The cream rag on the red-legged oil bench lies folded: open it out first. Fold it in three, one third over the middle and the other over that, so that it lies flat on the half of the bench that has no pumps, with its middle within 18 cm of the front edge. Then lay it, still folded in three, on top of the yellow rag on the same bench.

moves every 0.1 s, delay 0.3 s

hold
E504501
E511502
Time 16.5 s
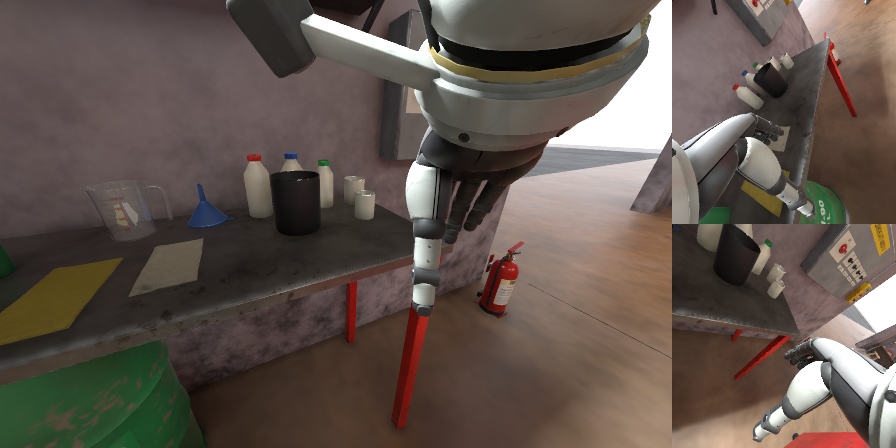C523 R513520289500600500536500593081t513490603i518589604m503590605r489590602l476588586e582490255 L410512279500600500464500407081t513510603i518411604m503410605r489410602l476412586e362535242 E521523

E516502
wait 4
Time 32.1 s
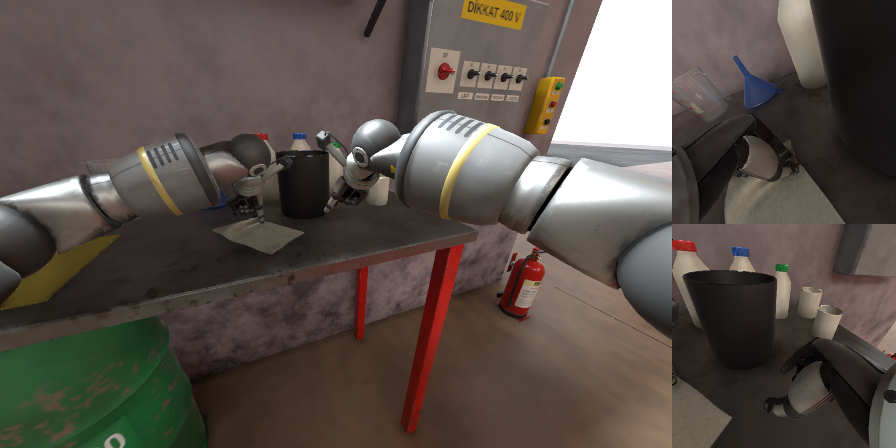C524 R494538370447582521537500593023t513515605i513563605m505536562r492533555l482532550e554517275 L447550381514597522577503436000t513471606i514457606m505463562r492466556l482467550e399526305 E524524

Lm500500497l501500498
Lr500500498
Lm500500497r500500498l500500498
Lr500500498l500500498
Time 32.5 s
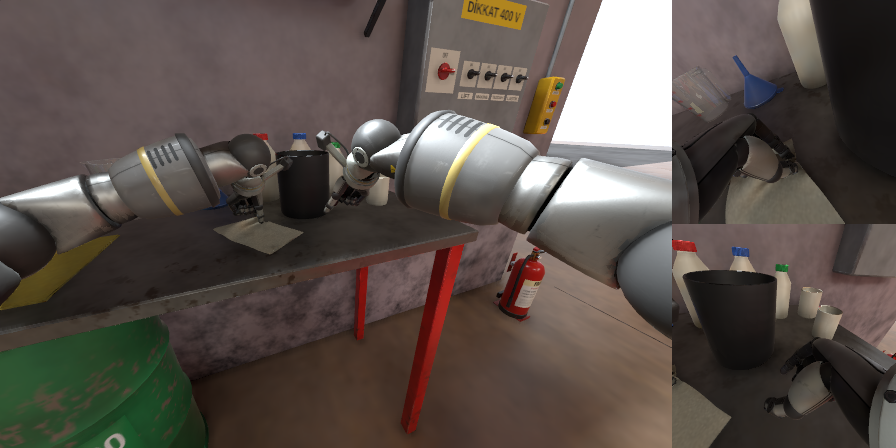C524 R494538370447582521537500593023t513515605i513563605m505536562r492533555l482532550e554517275 L447550381514597522577503436000t512470605i515458605m505463560r492466553l482467548e399526305 E524524

L500500500t503484494i503514494l500500499
Lt502494497i501502498m500500502r500500501l500500501
Lt501506499i499486501m500500505r500500502l500500503
Lt501511499i498482500m500500505r500499504
L500499500t501513500i499483499m500500504l500501502
L500498500t500508500i499492499r500500503l500500502
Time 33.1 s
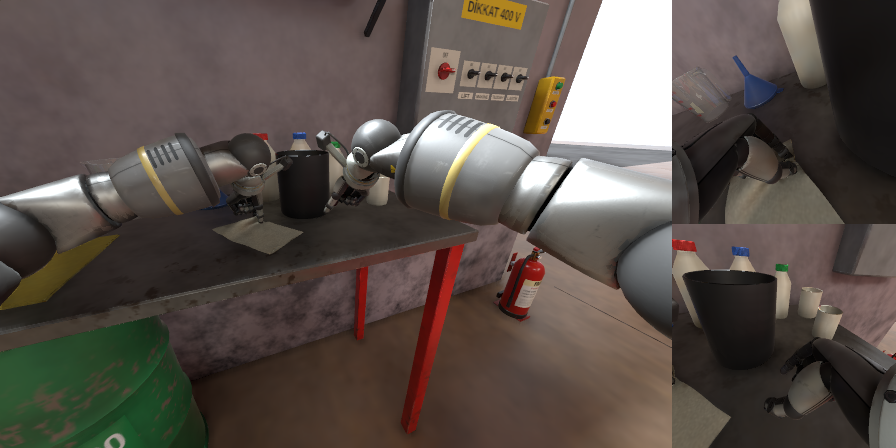C524 R494538370447582521537500593023t513515605i513563605m505536562r492533555l482532550e554517275 L447550380514597522577503436000t512470605i514457605m505463557r492467551l482467546e399526305 E524524

L500494500t500502500i500498500
L500488500
L500485500500501500500t500503501i500497501
L500486500500503501500
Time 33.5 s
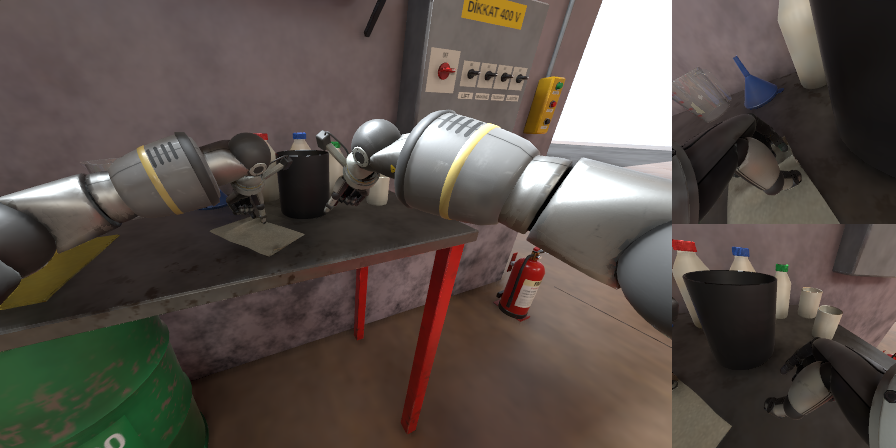C524 R494538370447582521537500593023t513515605i513563605m505536562r492533555l482532550e554517275 L447549380514597522577503436018t513482604i513439605m506463562r492466555l482467549e399526305 E524524

L500491500500507502500t500503500i500498500
L500496500500512503500
L500499500500515503500
L500500500500517503500
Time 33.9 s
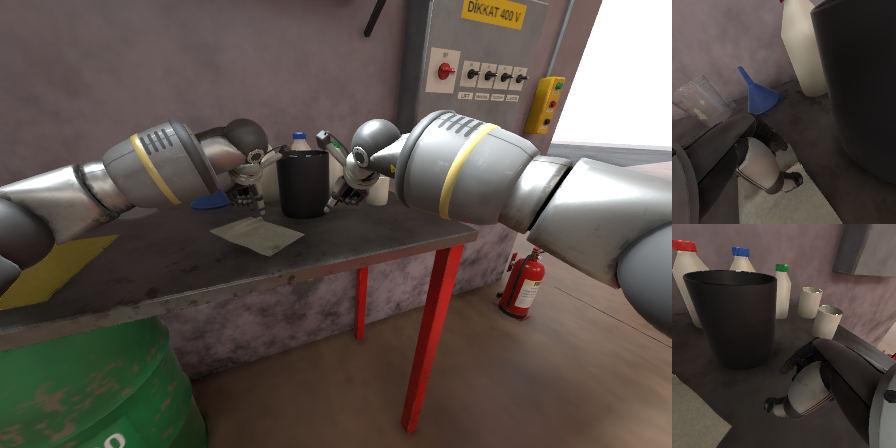C524 R494538370447582521537500593023t513515605i513563605m505536562r492533555l482532550e554517275 L447543380514597522575504434021t512484605i513437606m506463562r492467556l482467550e400524305 E524524

L500500500500517504500
L500500500501517504500
L501501500501517504500
L500501500500517503500
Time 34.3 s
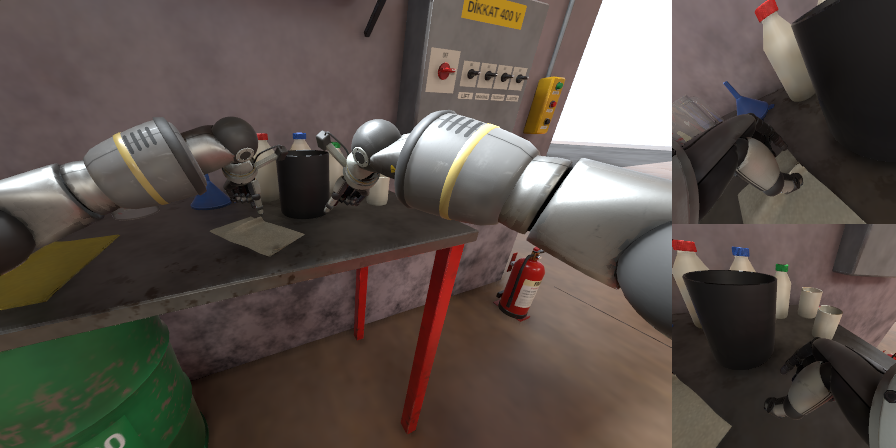C524 R494538370447582521537500593023t513515605i513563605m505536562r492533555l482532550e554517275 L447543380514597518558507419022t512485604i513437605m506463562r492467556l482467550e396524303 E524524

L500501500500517503500e492505494
L499501500500517504500
L500501500500517504500
L500500500501517503500
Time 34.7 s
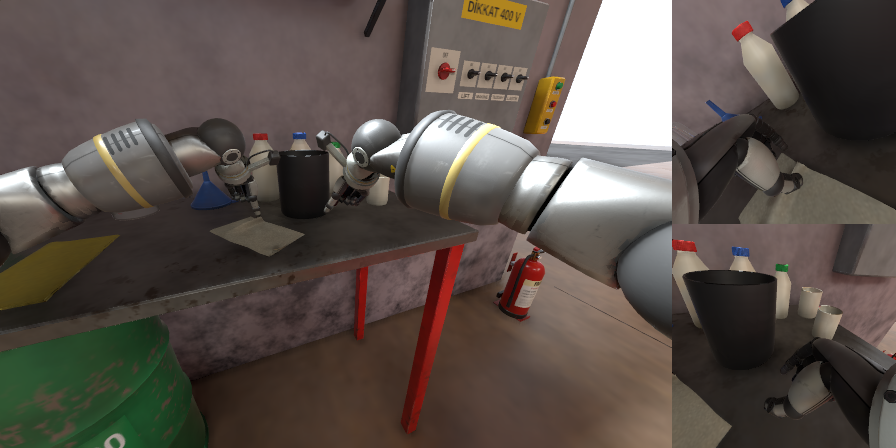C524 R494538370447582521537500593023t513515605i513563605m505536562r492533555l482532550e554517275 L447543380513598516535510407022t512485604i513437605m506463562r492467556l482467550e393524300 E524524

L500501499501517503500
L500501499500517504500
L500501500500517504500
L500501500500517504500
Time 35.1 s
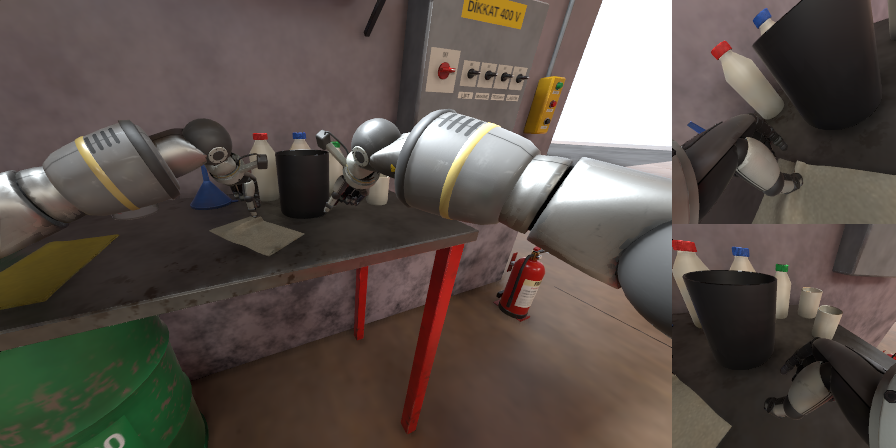C524 R493537370447582521537500593023t513515605i513563605m505536562r492533555l482532550e554516275 L447543380511598514510513401022t512485604i513437605m506463562r492467556l482467550e390525298 E524524

L500501500500517504500
L500501500500517503500
L500501500501517503500
L500500499501517504500
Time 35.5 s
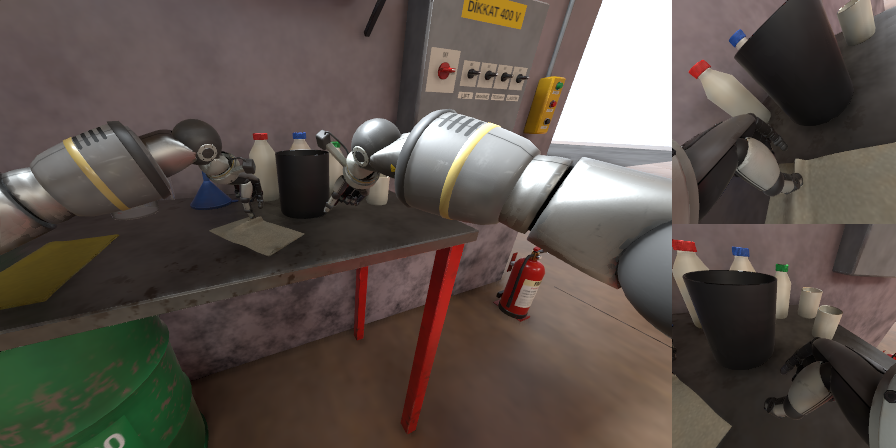C524 R494538370447582521537500593023t513515605i513563605m505536562r492533555l482532550e554516275 L447544380508599511484512402022t512485604i513437605m506463562r492467556l482467550e388525296 E524524

L500500499500513503500
hold
hold
hold
